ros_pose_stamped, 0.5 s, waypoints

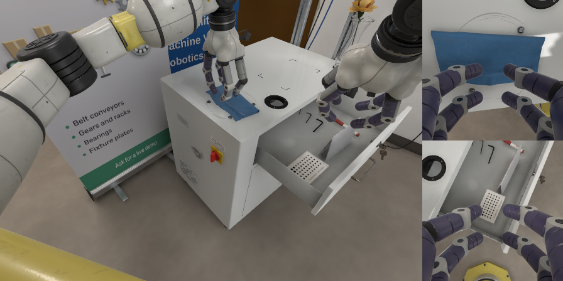R 729 -199 1022, 41 -7 -91, -16 -99 0, 36, tips 29 -31 235, 29 31 235, -29 30 234, -29 -31 235. L 886 186 920, 3 -7 -100, -66 -75 3, 36, tips 29 31 234, 29 -30 234, -29 -31 234, -29 31 235. Camera 149 23 1402, 67 20 -71, 29 -96 0
right_pose: {position: {x: 0.7293, y: -0.1994, z: 1.0217}, orientation: {x: 0.973, y: -0.080, z: 0.214, w: 0.018}}
right_gripper: {position: 0.0358}
right_thumb: {thumb_x: 0.0295, thumb_y: -0.0305, thumb_z: 0.2349}
right_index: {index_x: 0.0295, index_y: 0.0308, index_z: 0.2348}
right_middle: {middle_x: -0.0295, middle_y: 0.0304, middle_z: 0.2344}
right_ring: {ring_x: -0.0295, ring_y: -0.0312, ring_z: 0.2348}
left_pose: {position: {x: 0.8864, y: 0.1864, z: 0.9202}, orientation: {x: 0.935, y: -0.353, z: 0.027, w: 0.028}}
left_gripper: {position: 0.0355}
left_thumb: {thumb_x: 0.0295, thumb_y: 0.0307, thumb_z: 0.2343}
left_index: {index_x: 0.0295, index_y: -0.0304, index_z: 0.2345}
left_middle: {middle_x: -0.0295, middle_y: -0.0312, middle_z: 0.2344}
left_ring: {ring_x: -0.0295, ring_y: 0.0307, ring_z: 0.2347}

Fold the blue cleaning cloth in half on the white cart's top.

right_pose: {position: {x: 0.7297, y: -0.1998, z: 1.0213}, orientation: {x: 0.973, y: -0.080, z: 0.216, w: 0.016}}
right_index: {index_x: 0.0295, index_y: 0.0302, index_z: 0.2346}
right_middle: {middle_x: -0.0295, middle_y: 0.0303, middle_z: 0.2344}
right_ring: {ring_x: -0.0295, ring_y: -0.0313, ring_z: 0.2348}
left_pose: {position: {x: 0.9206, y: 0.1704, z: 0.8749}, orientation: {x: 0.939, y: -0.343, z: 0.000, w: -0.002}}
left_gripper: {position: 0.0362}
left_thumb: {thumb_x: 0.0295, thumb_y: 0.0313, thumb_z: 0.2347}
left_index: {index_x: 0.0295, index_y: -0.0302, index_z: 0.2342}
left_middle: {middle_x: -0.0295, middle_y: -0.0309, middle_z: 0.2343}
left_ring: {ring_x: -0.0295, ring_y: 0.0306, ring_z: 0.2347}
